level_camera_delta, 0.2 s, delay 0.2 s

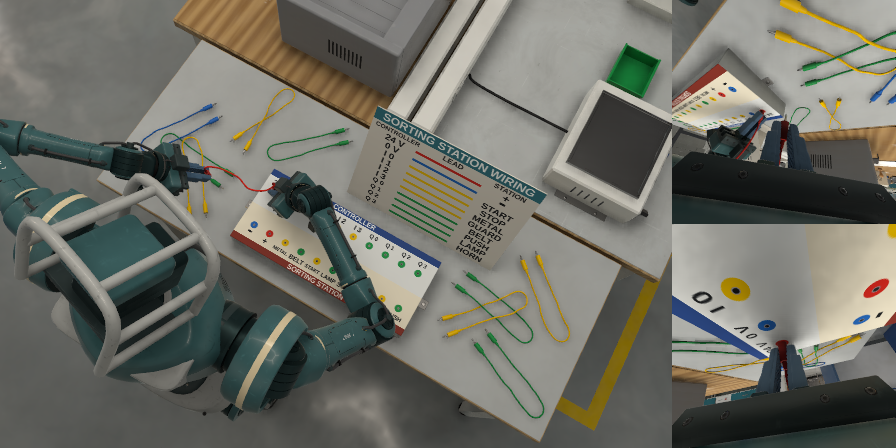R -142 1440 515, -50 77 40, -63 0 -77, 10. L -306 1354 525, 62 77 17, -27 0 96, 11. Base. Camera 1511, 1 96 28, 100 -1 0

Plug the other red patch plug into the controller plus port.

R501500500501500500520 L500500500500500500489 B500500500
